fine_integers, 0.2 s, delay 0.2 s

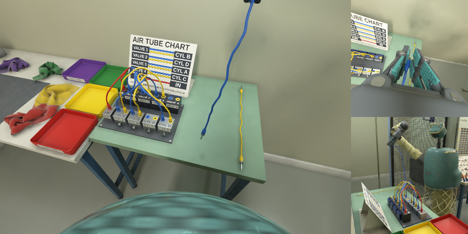R 608 -177 1359, 61 -21 -77, -32 -95 0, 12. Camera 128 2 1446, 65 1 -76, 2 -100 0
60779,-17732,135923,28113,-4621,10199,1241

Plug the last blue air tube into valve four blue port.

60896,-17587,135798,28167,-4674,10189,0
